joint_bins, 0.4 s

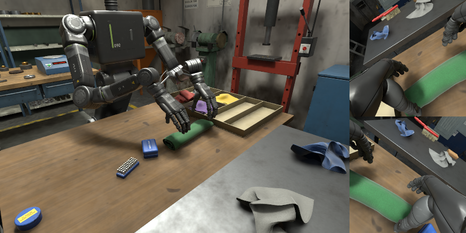R joints 30 12 -30 94 16 -77 31, 532 -81 894, -1 16 -99, 100 7 0, 91, tips 15 -6 124, 21 100 125, 4 100 125, -13 99 122, -28 99 105. L joints 30 13 -31 94 16 -77 32, 531 79 892, -1 -16 -99, -100 7 0, 91, tips 14 6 124, 21 -99 125, 4 -100 125, -13 -100 122, -27 -98 106. Torso joints 370. Base. Camera 1051 -616 1272, -64 64 -42, 71 70 -2

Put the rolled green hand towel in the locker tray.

127 128 128 126 127 131 127 245 128 128 128 128 128 128 128 128 128 128 128 128 128 128 128 127 128 128 125 127 132 128 245 128 128 128 128 128 128 128 127 128 128 127 128 128 128 128 128 128 128 128
